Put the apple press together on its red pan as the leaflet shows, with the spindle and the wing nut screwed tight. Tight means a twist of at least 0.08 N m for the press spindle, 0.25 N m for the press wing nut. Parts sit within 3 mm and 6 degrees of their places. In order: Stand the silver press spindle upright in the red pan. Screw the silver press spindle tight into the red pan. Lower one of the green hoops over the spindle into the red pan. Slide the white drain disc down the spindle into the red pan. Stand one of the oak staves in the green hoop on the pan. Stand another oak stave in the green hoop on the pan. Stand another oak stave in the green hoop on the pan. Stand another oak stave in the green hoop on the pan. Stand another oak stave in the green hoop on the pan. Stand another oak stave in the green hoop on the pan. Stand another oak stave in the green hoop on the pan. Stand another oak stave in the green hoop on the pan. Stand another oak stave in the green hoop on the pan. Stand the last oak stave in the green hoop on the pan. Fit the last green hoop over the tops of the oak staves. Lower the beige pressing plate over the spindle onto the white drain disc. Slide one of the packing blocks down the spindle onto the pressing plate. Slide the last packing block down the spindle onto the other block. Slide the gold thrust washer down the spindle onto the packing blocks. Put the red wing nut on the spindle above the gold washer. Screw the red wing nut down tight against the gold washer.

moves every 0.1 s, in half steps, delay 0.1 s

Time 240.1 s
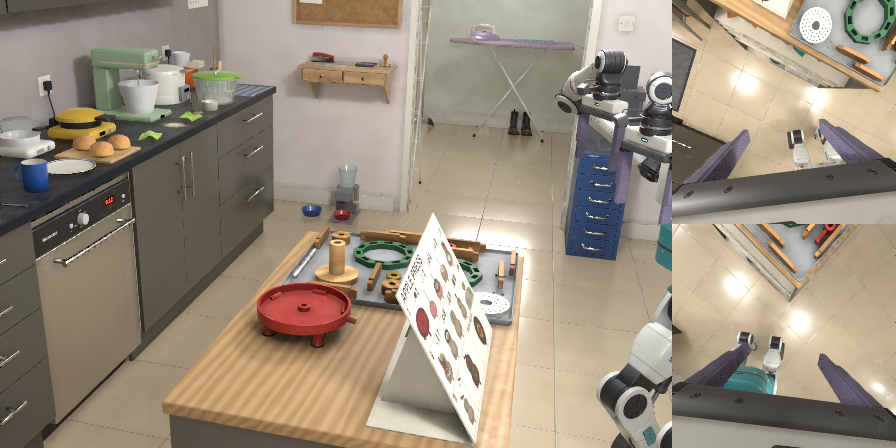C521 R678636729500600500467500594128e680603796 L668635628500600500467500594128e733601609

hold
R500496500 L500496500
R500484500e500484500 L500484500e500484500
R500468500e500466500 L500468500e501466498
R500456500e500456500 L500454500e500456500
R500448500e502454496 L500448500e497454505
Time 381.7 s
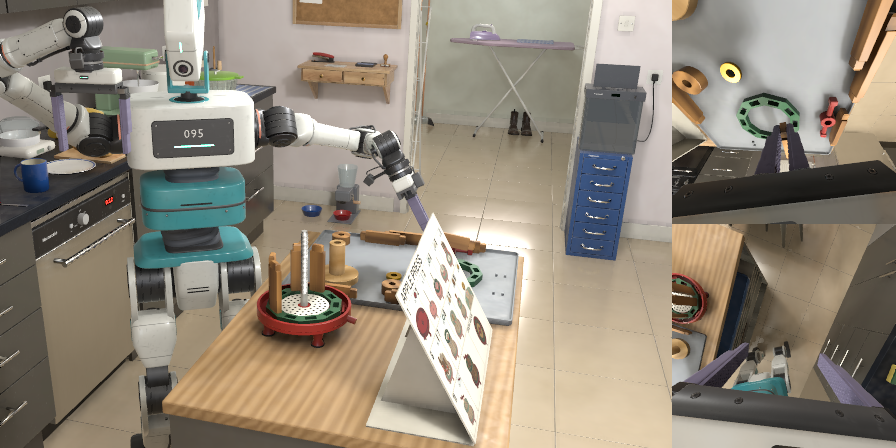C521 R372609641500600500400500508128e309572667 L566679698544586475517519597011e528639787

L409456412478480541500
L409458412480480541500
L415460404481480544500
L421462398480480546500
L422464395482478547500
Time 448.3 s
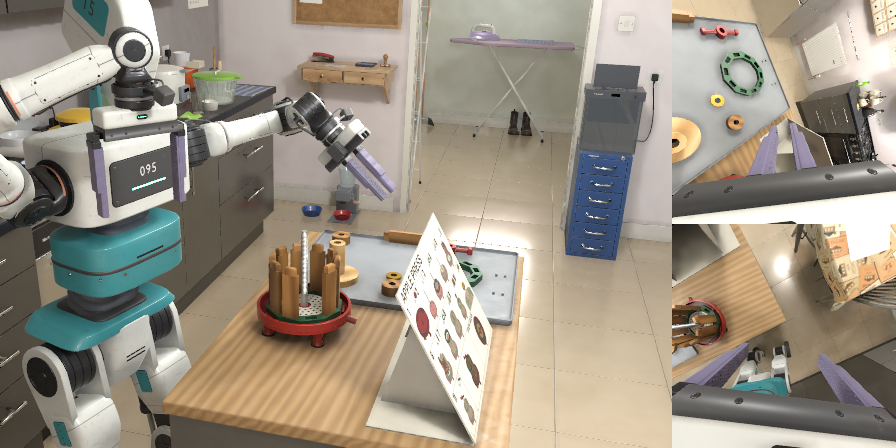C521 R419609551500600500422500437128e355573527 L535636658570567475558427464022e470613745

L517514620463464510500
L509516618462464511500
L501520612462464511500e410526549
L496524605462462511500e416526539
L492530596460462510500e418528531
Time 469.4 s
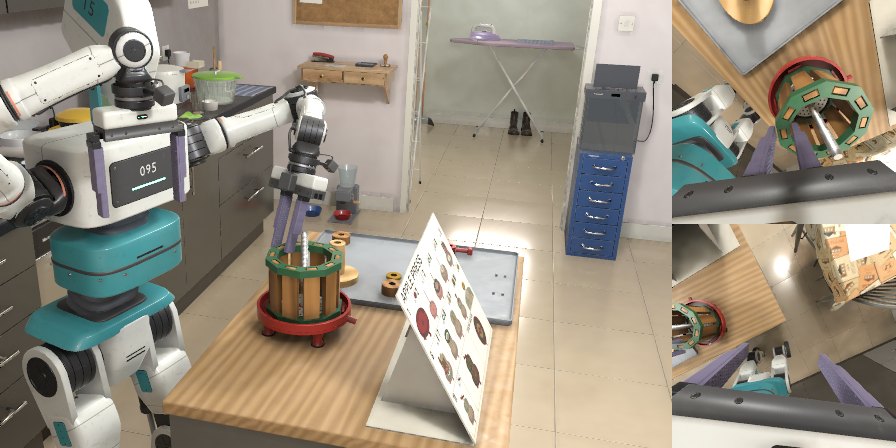C521 R419609551500600500422500437128e355573527 L474661628478594474576499435029e482598721

L503476504
L510462515501496498500
L523458533503488499500
L540470558504478500527
L555496579505470498500
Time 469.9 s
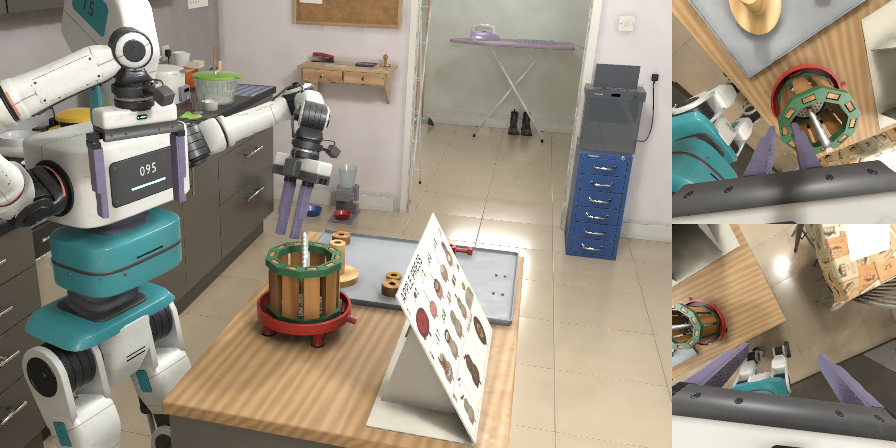C521 R419610551500600500422500437128e355573527 L477653633480594474580500439029e481597724

L562520592508464498500e466528572
L563532595507462499500e462534570
L560538591505462498500e461538563
L559544589505462498500
L558546583505464498500
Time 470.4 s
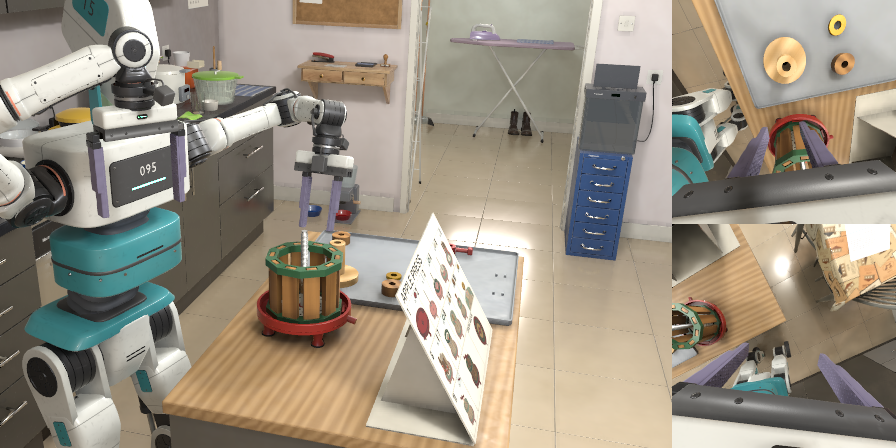C521 R419609551500600500422500437128e355573527 L495660660491596473596501473056e469608745

L552548576504468497500
L542542561504474497500
L529530543504482497500
L518518526501490498500
L508508511
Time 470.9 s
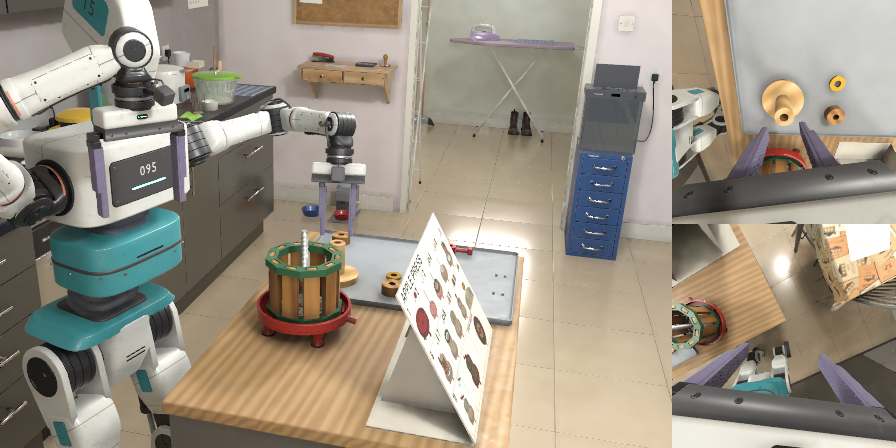C521 R419609551500600500422500437128e355573527 L505670675498597474600500494056e462614752

L501502503
hold
hold
hold
L500518500
L500538500
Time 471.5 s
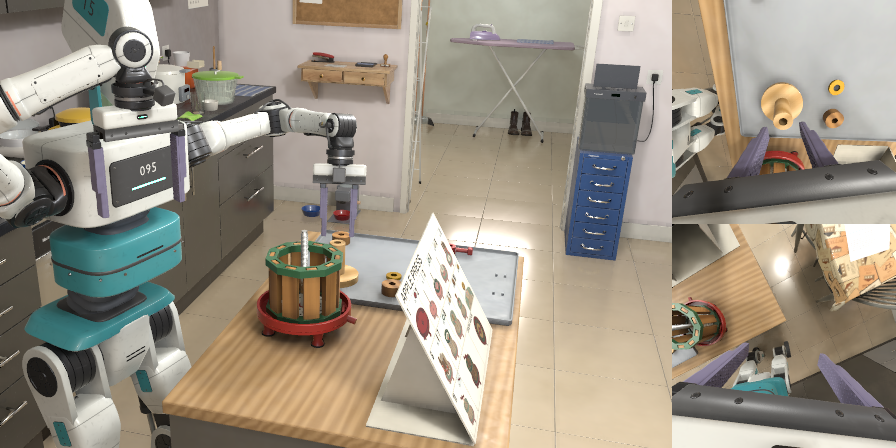C521 R419609551500600500422500437128e355573527 L505671675499596474600500494056e461615753

L499544502
L499538502500498500460
L500524500500498500460
L500508500500500500460
L500500500500500500460
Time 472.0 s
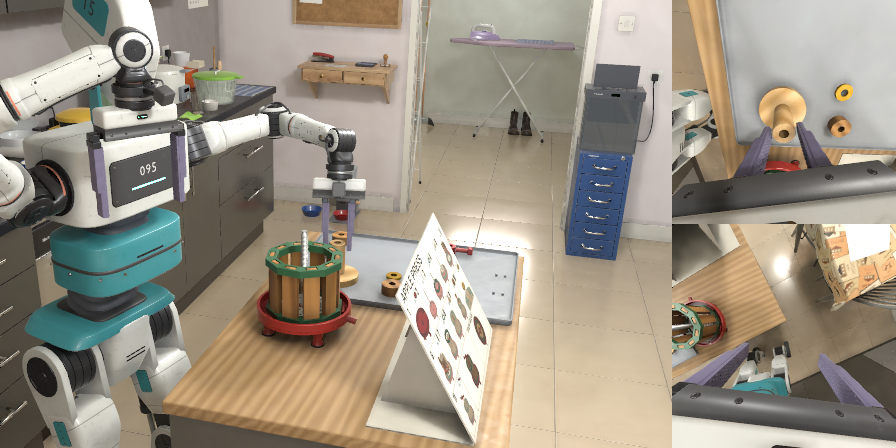C521 R419609551500600500422500437128e355573527 L505680676499597474600500495038e461617753

L500500500500500500490
L500500500500500500490
L500500500500500500490
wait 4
L498476499
L499450497
L497422489
L493402478500502500500
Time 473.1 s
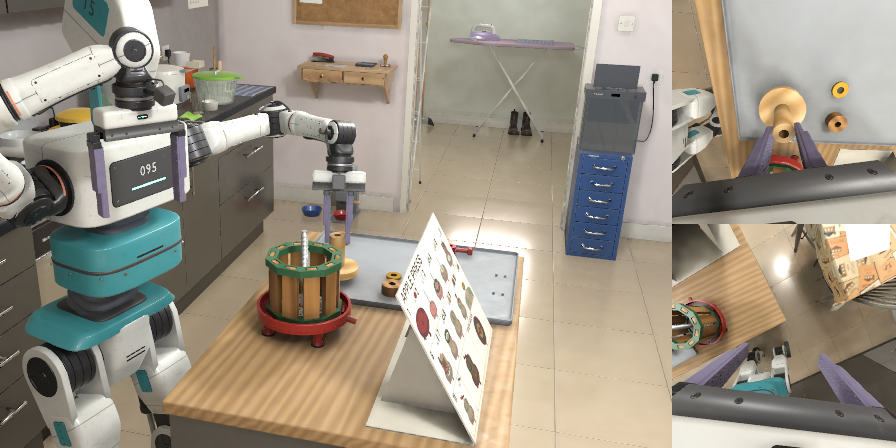C521 R419609551500600500422500437128e355573527 L505673675499597474600500495038e461616753

L491390466500504500500e528458469
L488386455500504500500e532448462
L483384448501504498500e531440455
L479388441500506500500
L478394431500506500500
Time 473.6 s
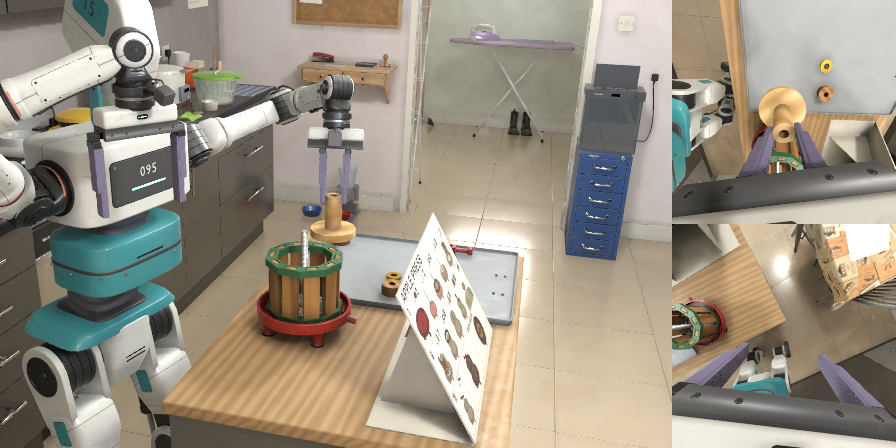C521 R419609551500600500422500437128e355573527 L501643664498597475600500492038e468605745

L476402421498506499500
L471416410498506499500
L466432398498508499490e517434418
L465454388498510499490e513440412
L464470385500510500490e512452406
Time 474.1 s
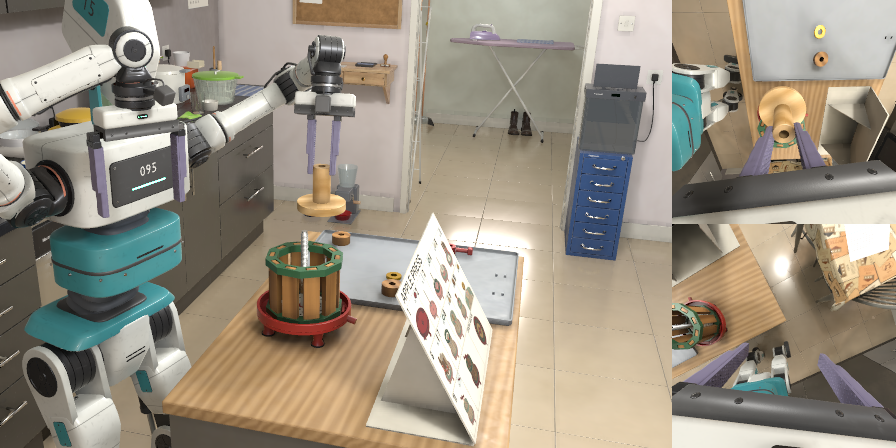C521 R419609551500600500422500437128e355573527 L494620640496597475599500485037e475587725

L463484387500508500500e509464407
L468498399498508499500e505476419
L479516434
L491528470497502501500
L498522495
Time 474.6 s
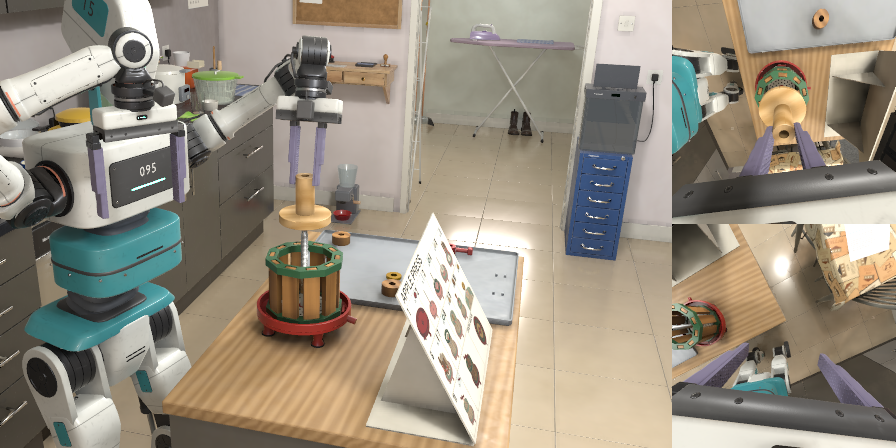C521 R419610551500600500422500437128e355573527 L486619615495597475598500478037e478578703

hold
hold
L500500500
hold
hold
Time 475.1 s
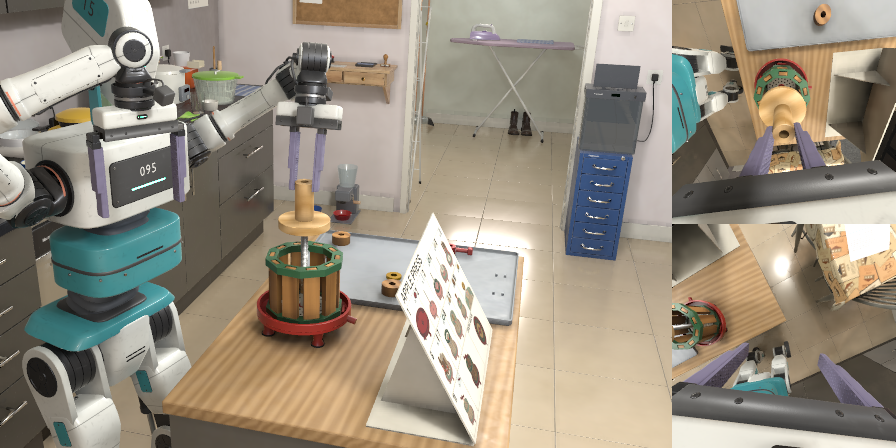C521 R419609551500600500422500437128e355573527 L486621615494597475598500478036e479579703

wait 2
L499502502
L499508502498500499500
L501510503
L502510501
L500510500
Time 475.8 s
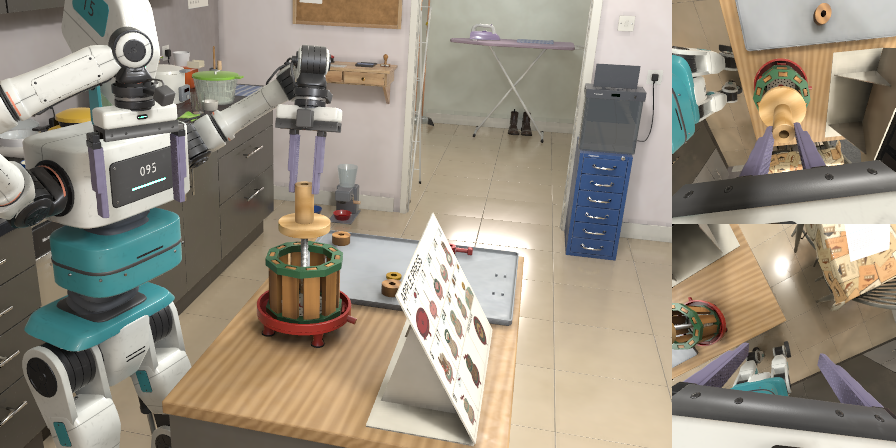C521 R419609551500600500422500437128e355573527 L486623615495596474598500478036e479580704

L500508500
L500508500
L500508500
L500508500
L500508500
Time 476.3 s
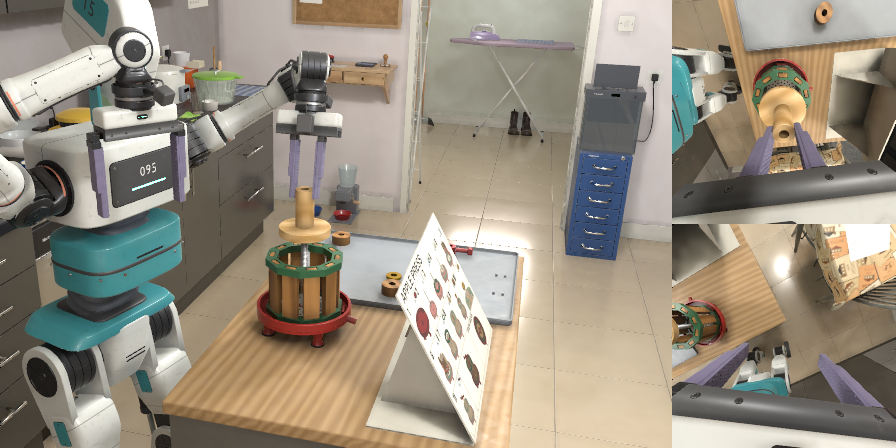C521 R419609551500600500422500437128e355573527 L486626615494596474598500478036e480581704

L500508500
hold
hold
L499502502
L499518502
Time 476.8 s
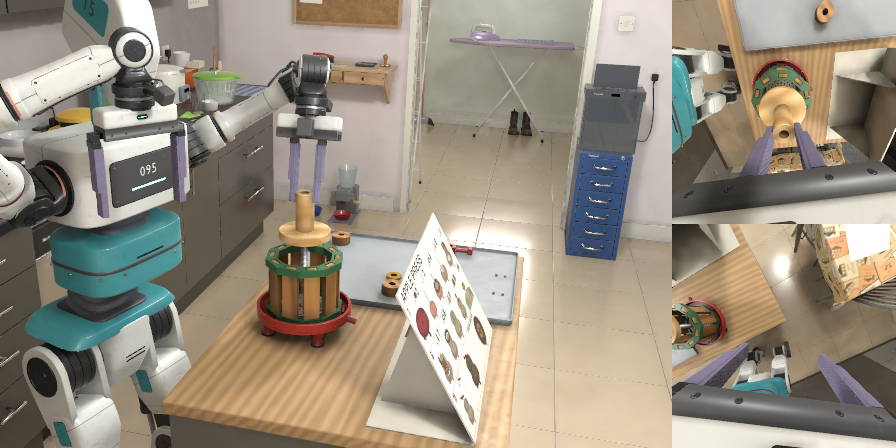C521 R419609551500600500422500437128e355573527 L486627615494596474598500478036e480582705

L500534500
L500546500
L500550500
L500550500e505514507
L500550500e505512507
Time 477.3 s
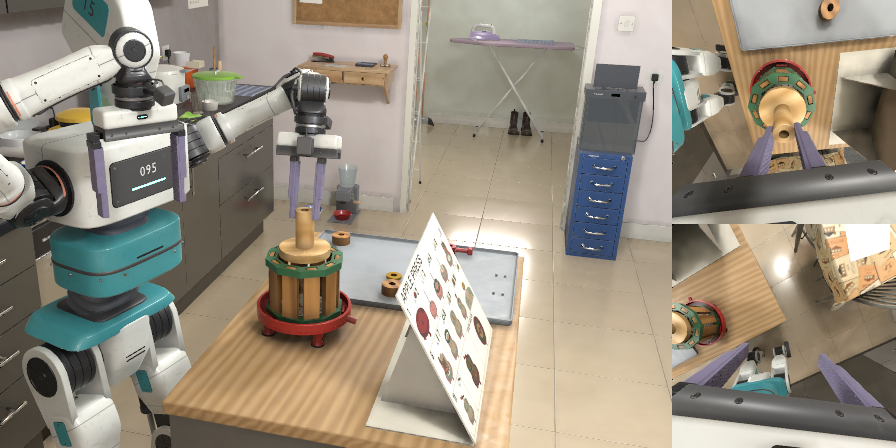C521 R419609551500600500422500437128e355573527 L486638615494596474598500478036e482586706

L500552500
L499552502
L500552500
L500550500
L500550500
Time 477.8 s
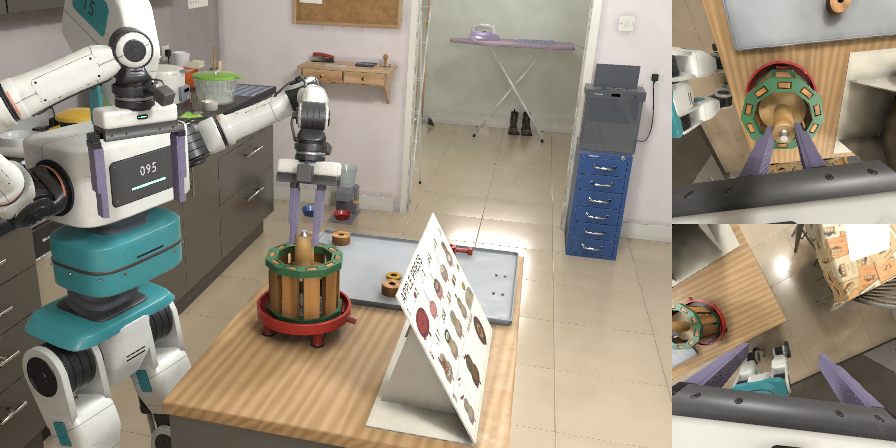C521 R419610551500600500422500437128e355573527 L486653615494596474598500478036e484590708

L499550502
L497546501
L500540500
L500530500e502506501
L500520500e500502500
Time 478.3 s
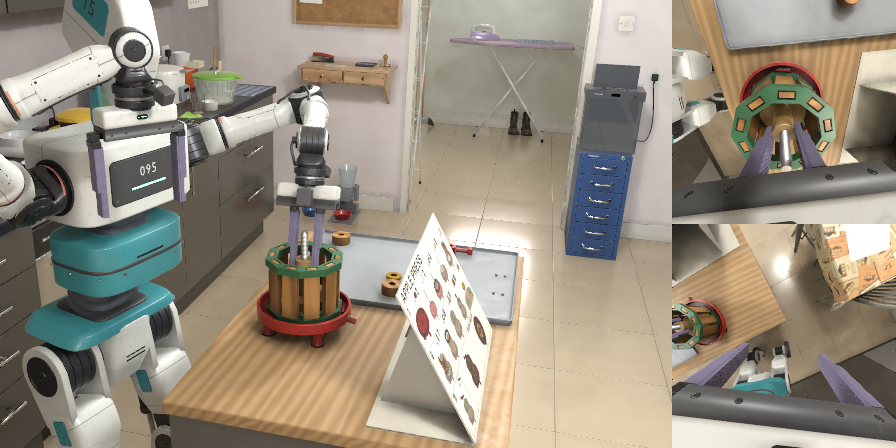C521 R419610551500600500422500437128e355573527 L486666615494596474598500478036e485596708

L500510500e500500500
hold
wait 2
L500500500500500500515
L500500500500500500511
hold
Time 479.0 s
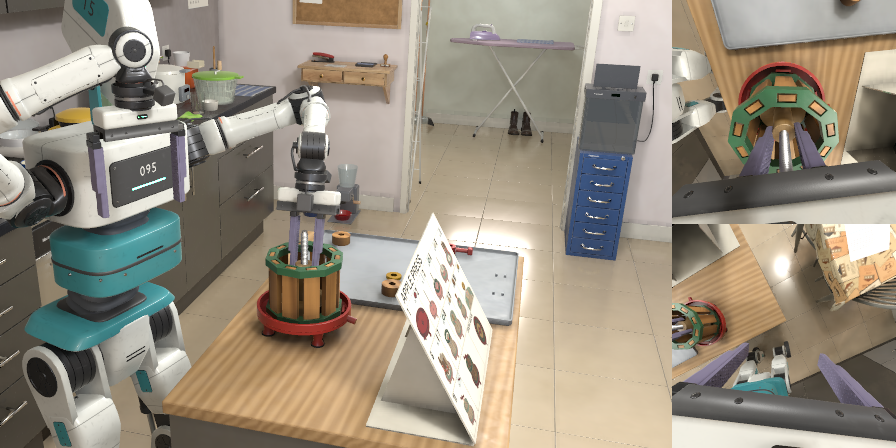C521 R419609551500600500422500437128e355573527 L486667615494596474598500478040e486596708

hold
L499488502
L500468504
L506448523500498500500
L513440552500494500500
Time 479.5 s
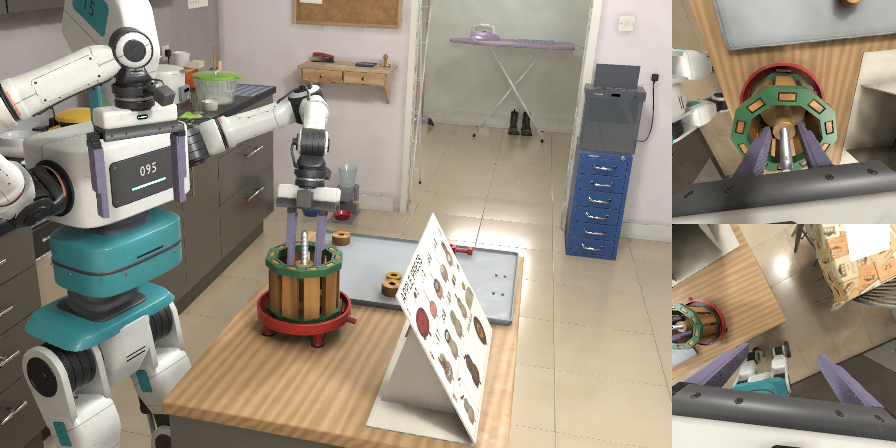C521 R419610551500600500422500437128e355573527 L486664616494596474598500478047e485595708

L517446582500490500500
L521462604500486500500
L523476617500484500500
L523486621500484500500e451536603
L523494621500484500518e445544598
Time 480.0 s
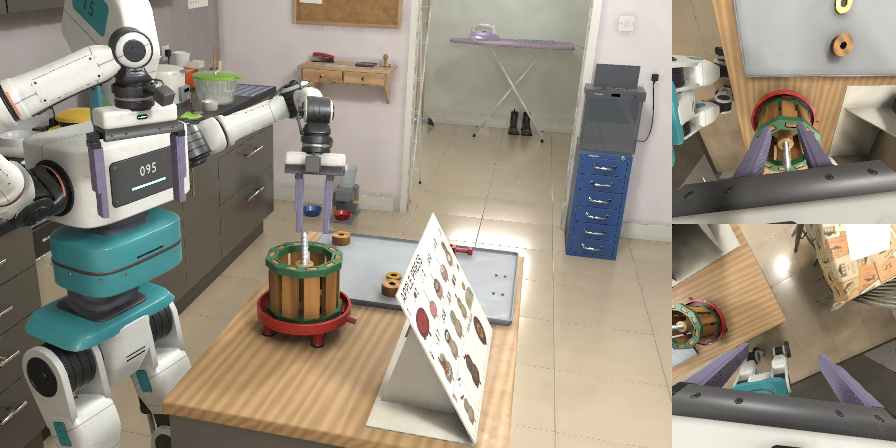C521 R419609551500600500422500437128e355573527 L491652639498596472599499489047e477598730

L525500622500484500500e442552587
L527506623500484500500
L525510622500484500500
L525516622500484500500
L526522621500484500500
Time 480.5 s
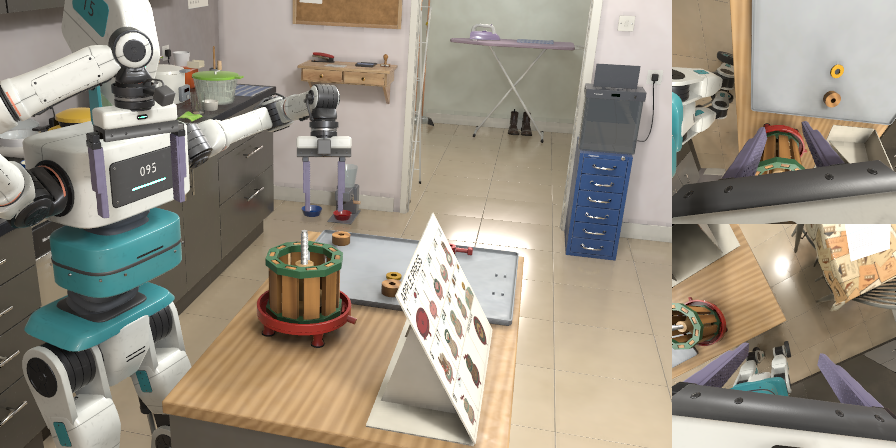C521 R419609551500600500422500437128e355573527 L497652672502595470600499504065e461613753

L526530621502484501500
L525538618502484501500
L524546615500484500500e443552522
L524554613500484500500e443552517
L522562607500484500500e448542513
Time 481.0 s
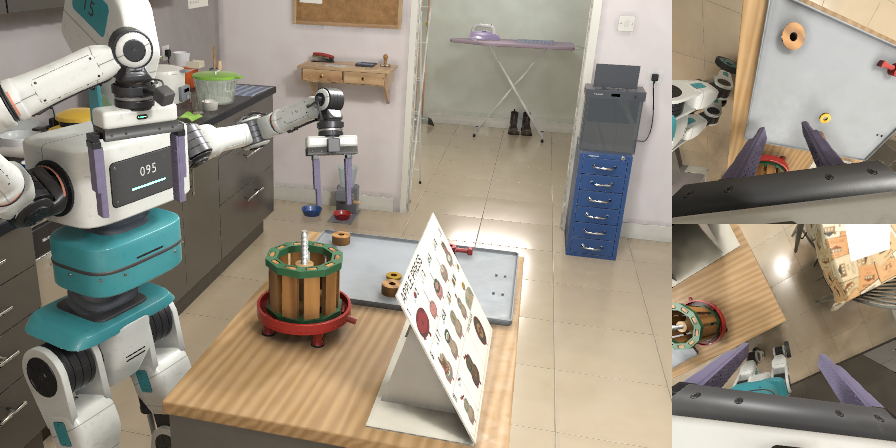C521 R419609551500600500422500437128e355573527 L503660704507595469598499518065e443629763

L522570603500486500500e451534510
L520574595500488500500e460528506
L516576584500488500500e466520504
L514566567500490500500e476514503
L511550547500494500500e484512500
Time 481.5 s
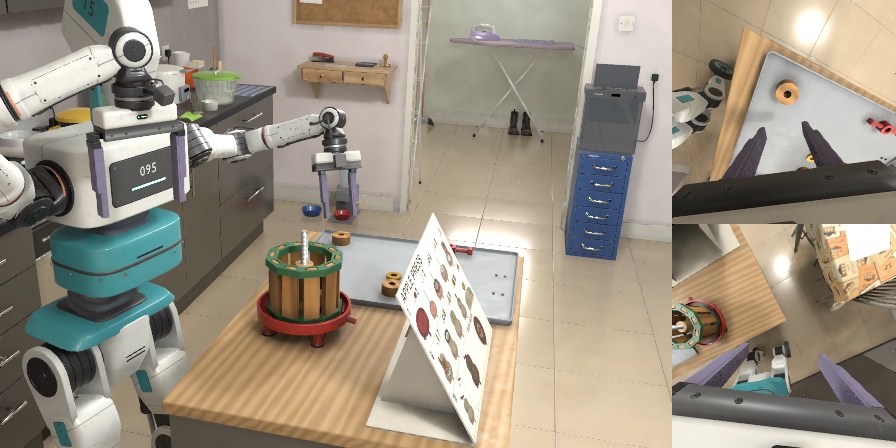C521 R419609551500600500422500437128e355573527 L508681732510594467595501531065e430639765

L507530529501496498500e491506500
L502512513
hold
hold
hold
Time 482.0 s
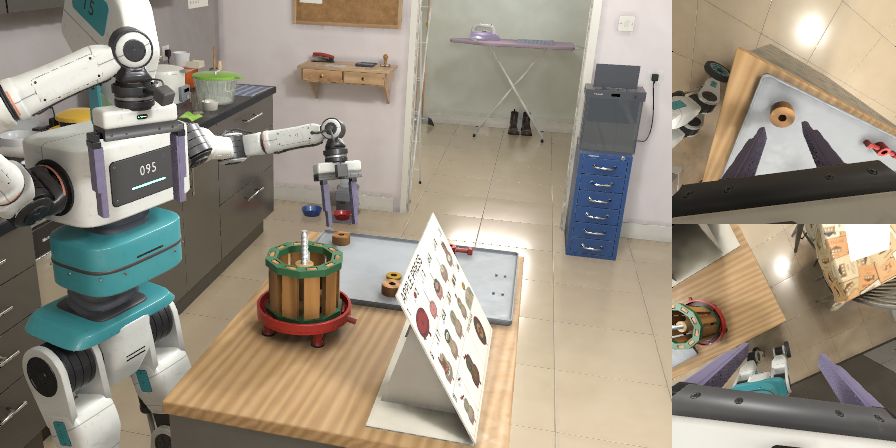C521 R419609551500600500422500437128e355573527 L509686737511594468594500534065e429640765

hold
L501512498
L500526496
L499532497
L501532498
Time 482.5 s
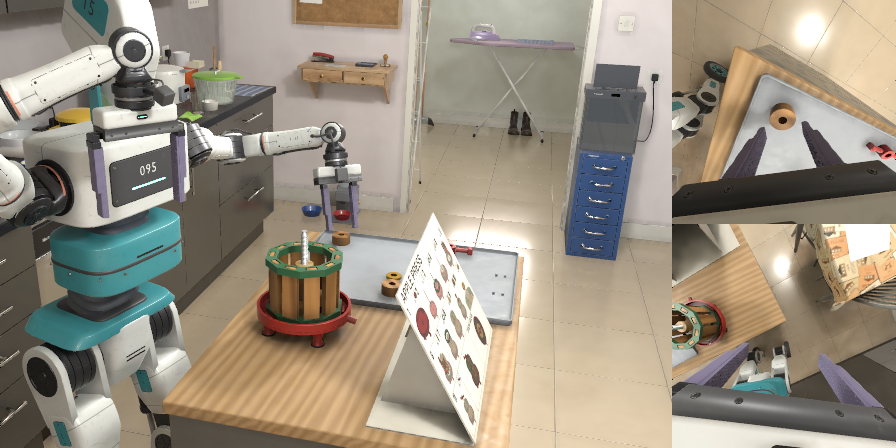C521 R419609551500600500422500437128e355573527 L510691736511594468594500534065e428640766

L500532500
L500526500500500500460e496510498
L500516500500500500460
L500504500500500500460
L500500500500500500460
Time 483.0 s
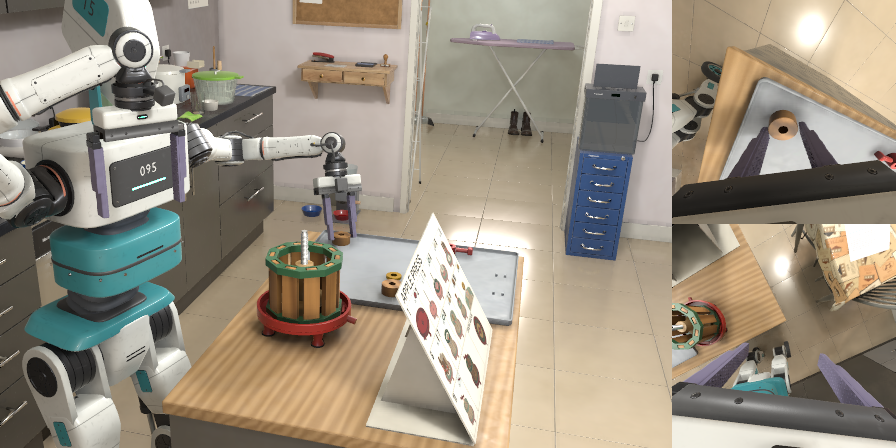C521 R419609551500600500422500437128e355573527 L510696736511594468594500533049e428641765

L500500500500500500490
L500500500500500500490
L500500500500500500490
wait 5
L500478500
L499454497
L495436479e509492500
L492428460500498500500e512494499
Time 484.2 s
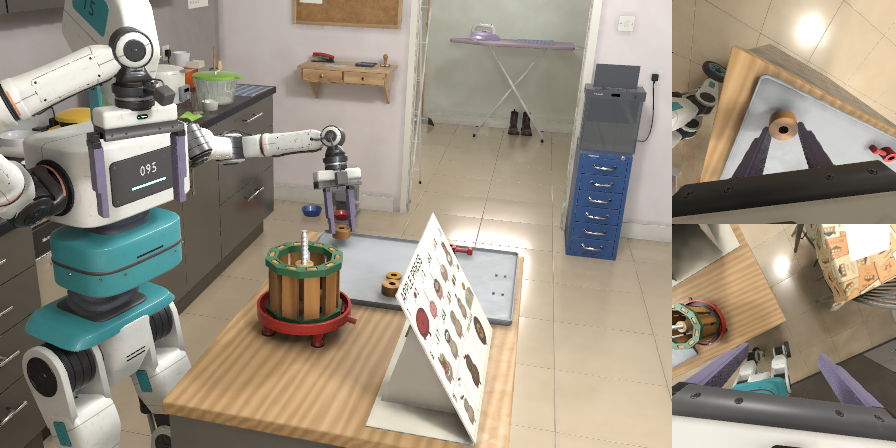C521 R419609551500600500422500437128e355573527 L509690736512594468594500534048e428640766

L489426433500496500500e519488499
L483428414499496502500e524488497
L481430404499496502500e531482496
L482434402499496502500e539472496
L481436399500496500500e545468492
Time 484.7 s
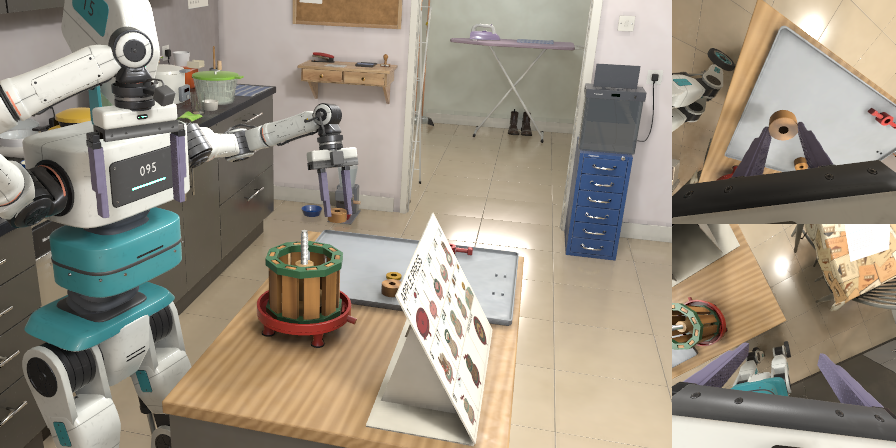C521 R419610551500600500422500437128e355573527 L506670715513594469593500537048e433637765

L481438399498496499500e550466488
L480440398497494501500e553456485
L481442397497494501500e562446477
L480446394497494501500
L480448394497496501500
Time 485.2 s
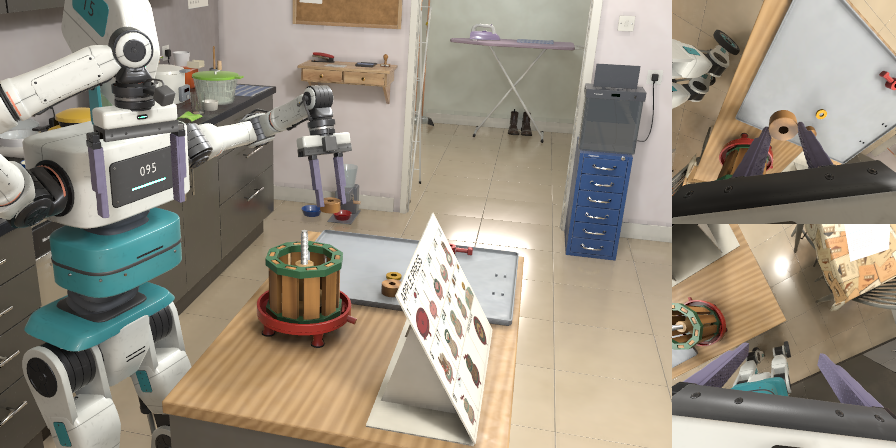C521 R419610551500600500422500437128e355573527 L500652684515594470590500543048e452622760

L480450394497496501500
L479454391500494500500
L478458388498494499500e557418435
L479462387497494501500e549418429
L480466389497494501500e545424420
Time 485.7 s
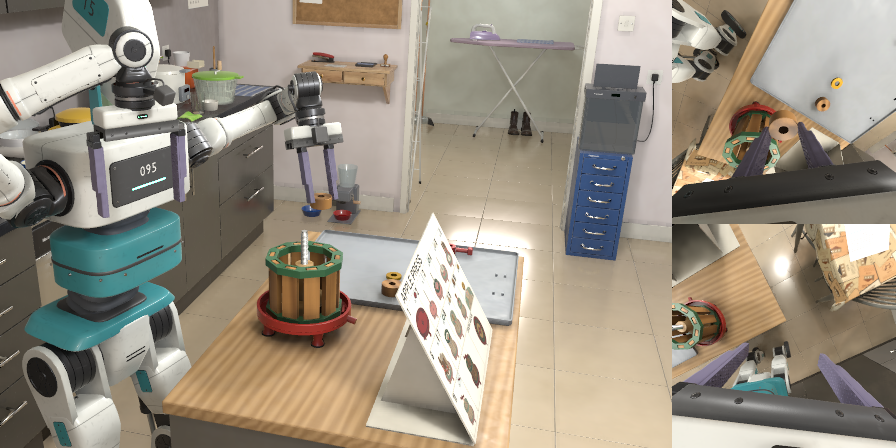C521 R419609551500600500422500437128e355573527 L495641657516594471588500547048e466605747

L479470387498494499500e541430411
L478474384498494499500e533434404
L478480384498494499500e524440400
L481488392498496499500
L484496407497496501500
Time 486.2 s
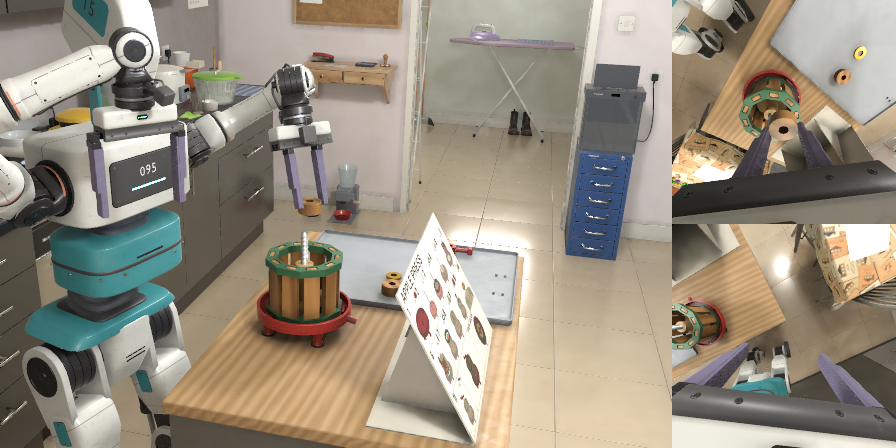C521 R419610551500600500422500437128e355573527 L489634626518594472586499552048e477585722

L491512441
L498526474496498498500
L501522494
hold
hold
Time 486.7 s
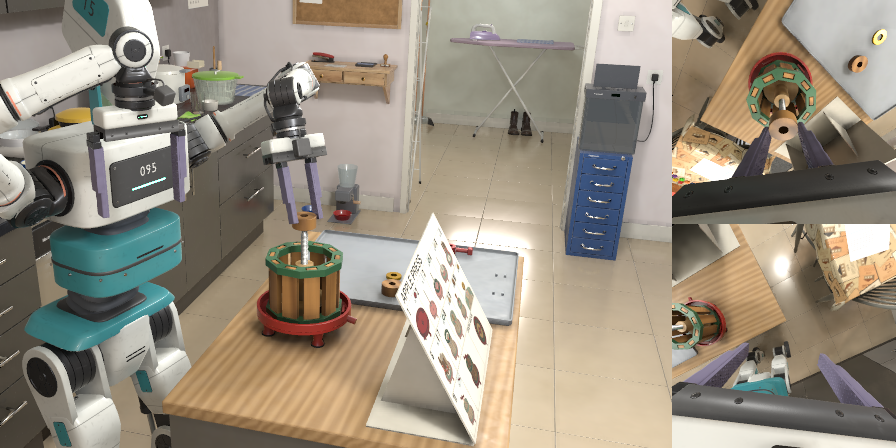C521 R419609552500600500422500437128e355573527 L487638615518594471584500554048e479582709

hold
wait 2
L500502500
L501506498
L503510499
L503512499
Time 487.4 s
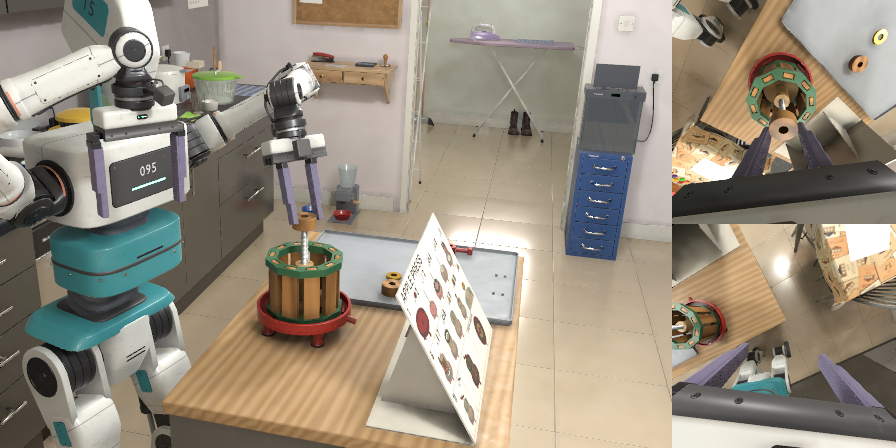C521 R419609551500600500422500437128e355573527 L487639615518594471584500554048e479582709

L500512500
L500512500
L500510500
L500510500
L500510500
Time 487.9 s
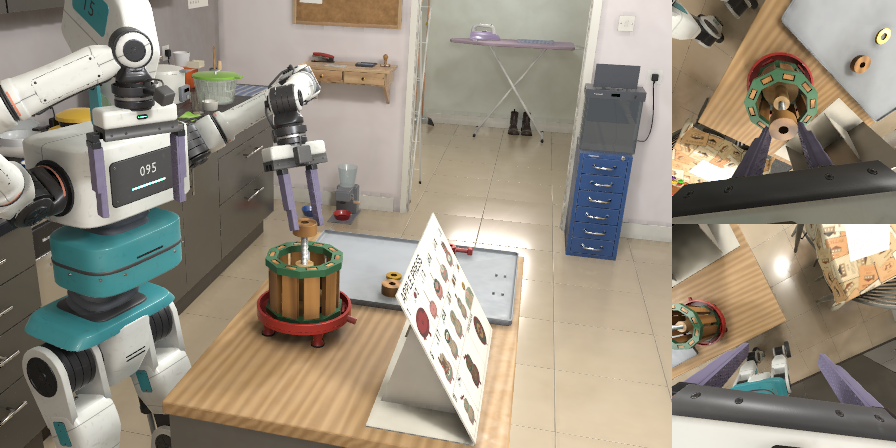C521 R419609551500600500422500437128e355573527 L488642615518594471584500553048e480584709

L500510500
hold
hold
hold
L500516500
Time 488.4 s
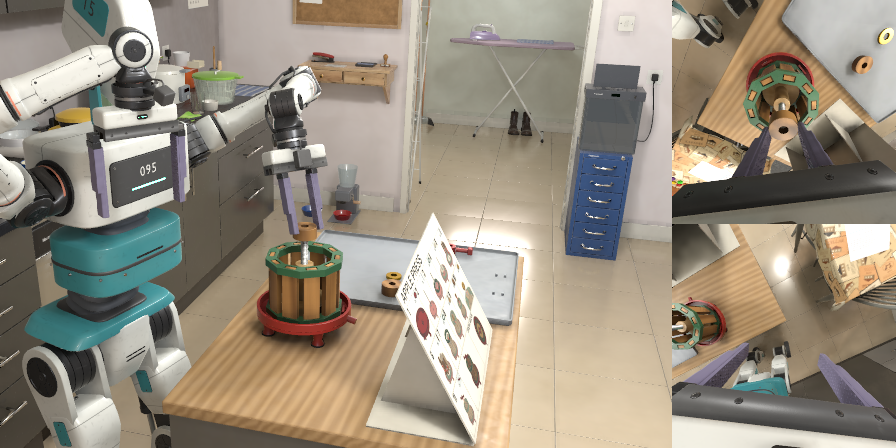C521 R419609551500600500422500437128e355573527 L488644615518594471584500554048e480584709

L500532500
L500544500e504508500
L500546500
L498540499
L500534500
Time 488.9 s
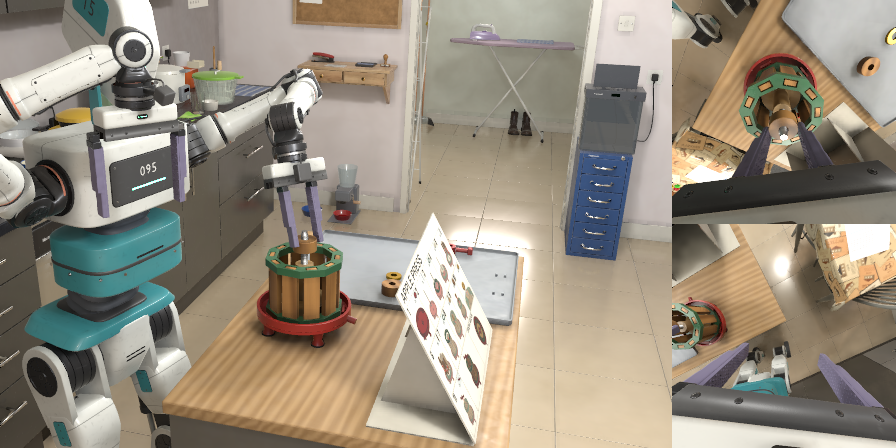C521 R419609551500600500422500437128e355573527 L488652615518594471584500554048e482587709

L500526500
L499520502
L500510500
hold
hold
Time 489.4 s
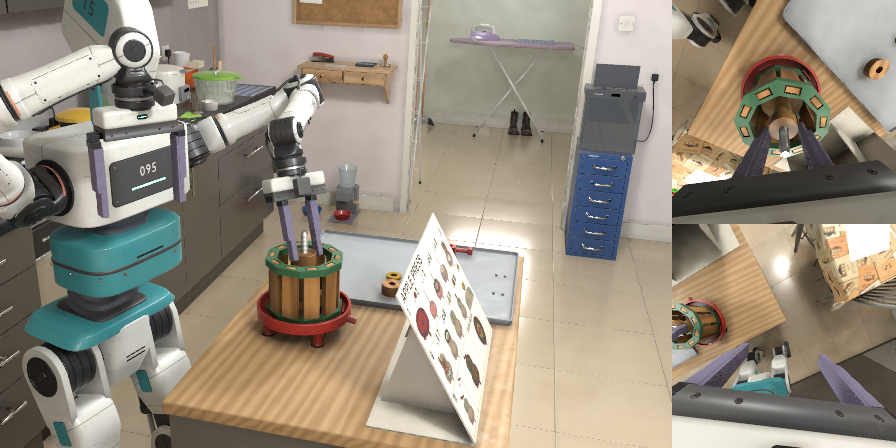C521 R419609551500600500422500437128e355573527 L488659615518594471584500554048e483589709

L500500500500500500514
L500500500500500500511
hold
hold
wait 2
L500496500
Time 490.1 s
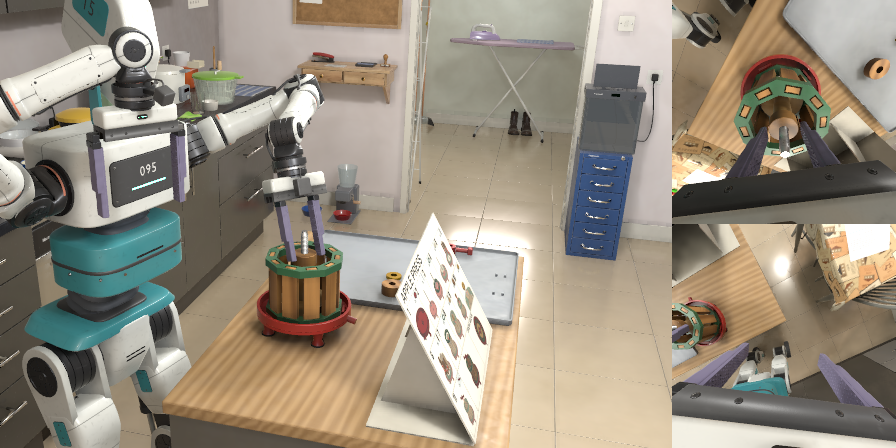C521 R419609551500600500422500437128e355573527 L488659615518594471584500554059e483589709

L498476504
L498452508
L505424516501498503500
L517404523504494505500
L533394531505490507500e479466509
